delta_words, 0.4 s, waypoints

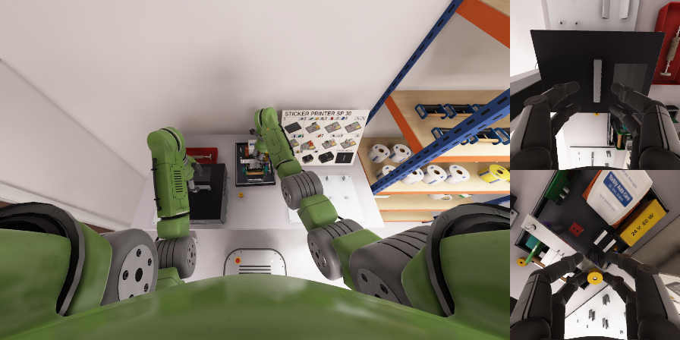R 44 714 489, 1 100 1, 69 -1 72, 31, tips 18 -24 147, 18 23 147, -18 18 149, -18 -20 149. L -251 632 309, 0 100 0, 0 0 100, 46, tips 18 31 147, 18 -31 147, -18 -31 146, -18 31 147. Base. Head 0 60. Camera 827, 0 87 50, 100 0 0

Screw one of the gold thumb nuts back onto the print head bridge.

R right 2 down 2 away 2 cw 12 open 1t500500500i500500500m500491498r500510497 L right 0 open 1t500499500i500500499m500500500r500500500 B500500500
